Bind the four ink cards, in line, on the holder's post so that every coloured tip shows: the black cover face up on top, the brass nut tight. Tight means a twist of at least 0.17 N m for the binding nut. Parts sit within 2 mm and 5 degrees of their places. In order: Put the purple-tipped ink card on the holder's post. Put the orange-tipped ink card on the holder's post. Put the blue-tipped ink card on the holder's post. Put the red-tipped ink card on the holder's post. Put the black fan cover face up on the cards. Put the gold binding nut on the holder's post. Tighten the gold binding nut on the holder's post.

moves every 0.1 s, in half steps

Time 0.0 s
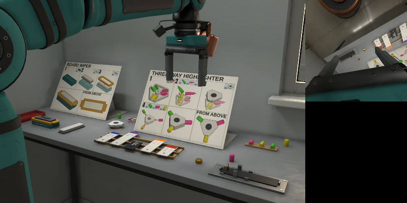C513 R522534451500600500433500575110

R499498499
E494510
E480532
E465557
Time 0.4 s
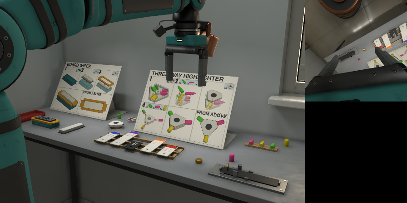C513 R522534451500600500433500575110

E457569
E463559
hold
hold
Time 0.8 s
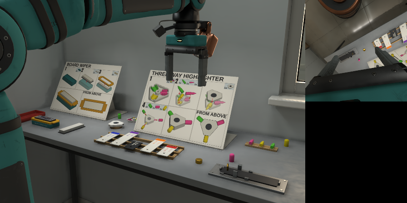C513 R522534451500600500433500575110

hold
hold
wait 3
R489508509500498500500
R477518523500496500493
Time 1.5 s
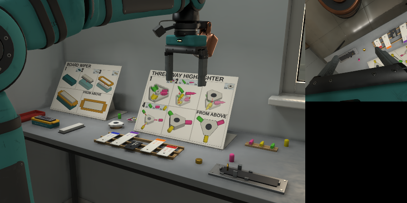C513 R522535451500600500433500574110

R461536543500494500500
R447548560500492500486
R435562576500490500500
R425570586500488500494
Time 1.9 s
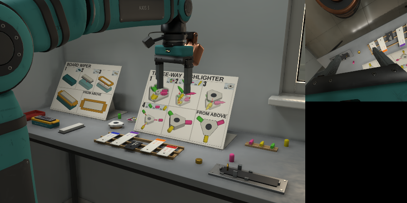C513 R513544462500600499430501571096

R420576592503486500500
R417576592503486500493
R417576590501486501500
R418578591501486502493
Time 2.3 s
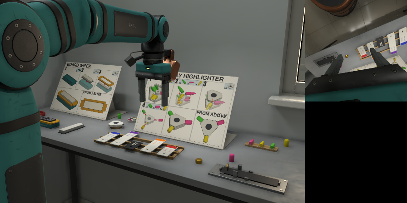C513 R498558479501600499424501564083

R418578592501488502500
R416578593503488500494
R417576592501488502500
R418574591501486502493
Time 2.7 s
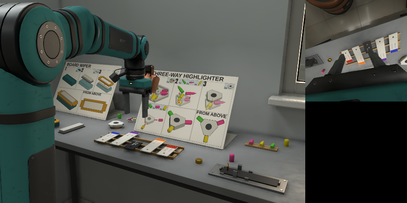C513 R483573497501600499418501558070

R420574591501486502500
R421576590503486501496
R429578579503488501500
R443576563501490502500
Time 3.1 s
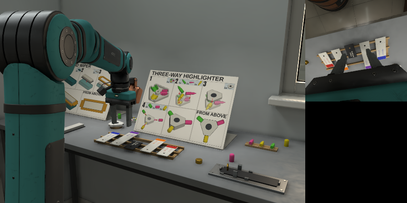C513 R468588514501600499414501550059

R464570542
R481562522
R492544507503500501500
R498526501503500501503
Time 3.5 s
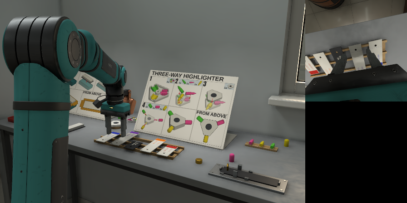C513 R463599520500600499412501548059

hold
R501502497500500500496
hold
hold
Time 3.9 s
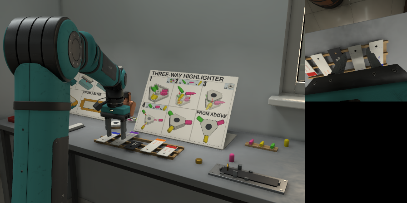C513 R463602520500600500412500548058

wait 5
R500494496
hold
R500494496
hold
hold
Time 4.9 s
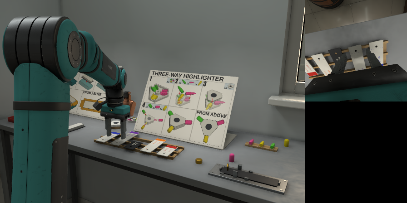C513 R463601519500600500412500548058

R501508497500500500495
R503520496500498500493
R504526498
R504522498
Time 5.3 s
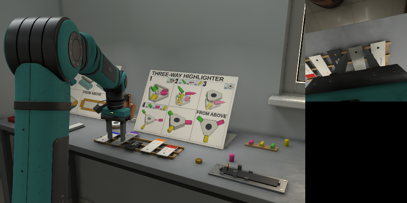C513 R463605519500600499412500548051

R501518497
R501514497
R499508498
hold
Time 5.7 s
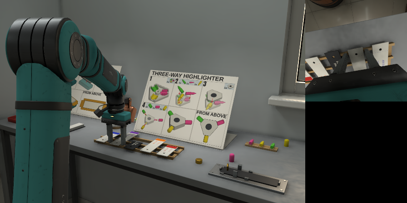C513 R463608519500600499412500547051

hold
R499498498502500499485
hold
hold
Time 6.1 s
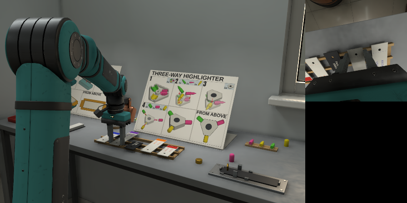C513 R463608519500600500412500547043

R501498497
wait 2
R501480497
R501460497500502500500
R510430493500504500500
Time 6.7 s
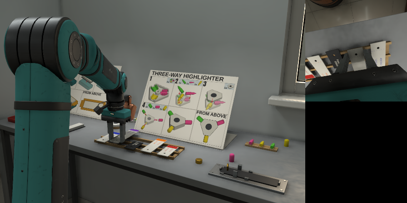C513 R464604519500600500412500548043

R525416484500512500500
R562426463500528500500
R596454442500544500500
R620478427500554500500
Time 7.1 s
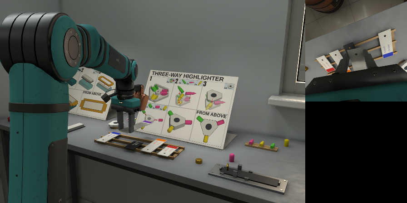C513 R476592512500600500424500565043

R625492423500558500500
R626498421499560499500
R627500423499560499500
R629500421500558497500
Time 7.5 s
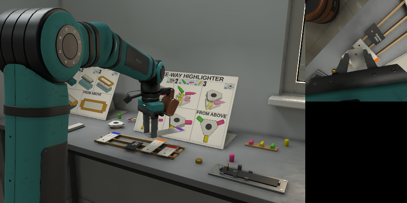C513 R500592498499600500454499589043

R628500420499558497500
R628498418499560497500
R628498420499560497500
R628498422499560498500
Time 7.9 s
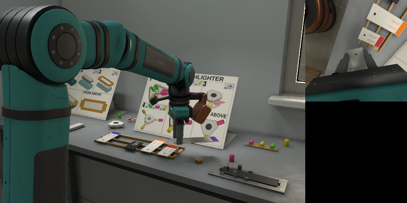C513 R524592483499600501491499600043

R628498423498558498500
R628498424498558498500
R626500423498558498500
R619500426500556498500
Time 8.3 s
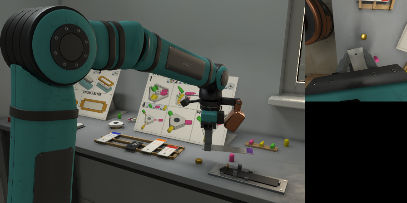C513 R548592469499600500528500596043

R607502433500550498500
R585508445499540498500
R564516461497530499500
R536520477
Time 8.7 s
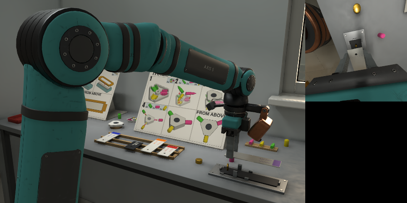C513 R563594460500600500551500586043

R516516491499508498500
R502508496
hold
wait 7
R498498501
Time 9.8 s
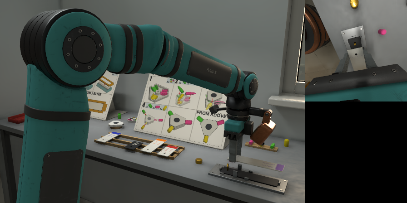C513 R564596459500600500553500585043

hold
hold
hold
R487502506
R478508514
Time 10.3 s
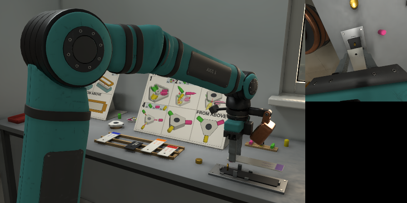C513 R563596460500600500553500585043

R471516518500498500500
R476522517
R483520510
R491514505
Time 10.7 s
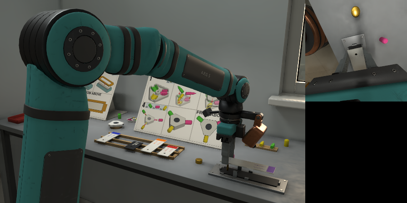C513 R559600463500600500552500585043

R497504499
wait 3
R499498498
hold
hold
R501498497
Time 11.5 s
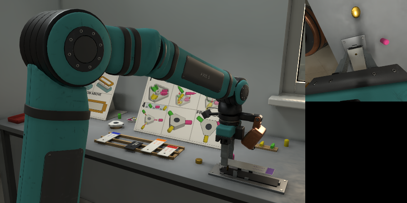C513 R559601463500600500552500585043

R503498493
R503502493
R501504495
R499508498
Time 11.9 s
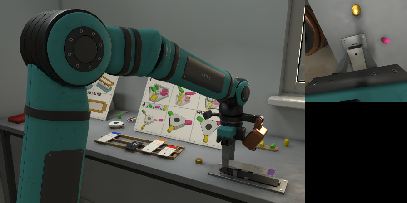C513 R559602463500600500552500585043

R497510499
R497510499
R499508498
hold
